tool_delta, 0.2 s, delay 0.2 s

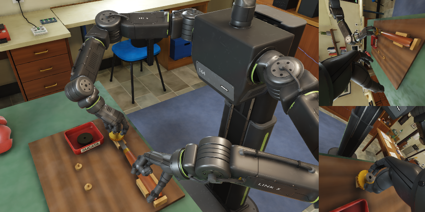R -143 661 689, 1 100 0, 99 -1 -14, 32, tips 12 17 104, 20 62 106, 5 62 105, -8 33 55, -18 33 50. L -30 541 385, -62 73 -29, 43 0 -90, 70, tips 13 2 105, 20 -80 105, 5 -80 105, -8 -34 56, -18 -33 50. Base. Camera 723, 1 62 78, 100 -1 0

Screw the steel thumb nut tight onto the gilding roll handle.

R501499500500500500494t500503501i500495500m500496500r500500500l500500500 L500499500t500499500i500500500m500500500r500500500l500500500 B500500500
